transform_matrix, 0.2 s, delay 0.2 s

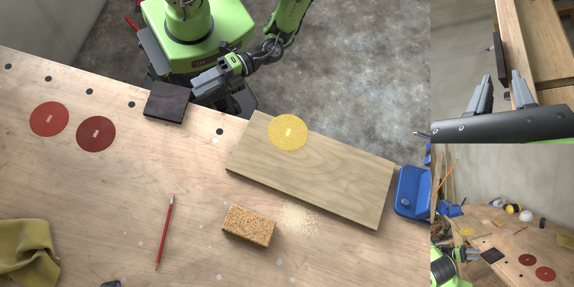R 261 -83 7, 6 -100 0, 1 0 -100, 33. Camera 746 -273 923, -33 17 -93, 45 90 0
matrix: -0.998 0.006 0.058 0.261 -0.058 -0.001 -0.998 -0.083 -0.006 -1.000 0.002 0.007; gripper: 0.033

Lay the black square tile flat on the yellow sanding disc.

matrix: -0.998 0.006 0.058 0.262 -0.058 -0.002 -0.998 -0.103 -0.006 -1.000 0.002 0.008; gripper: 0.030
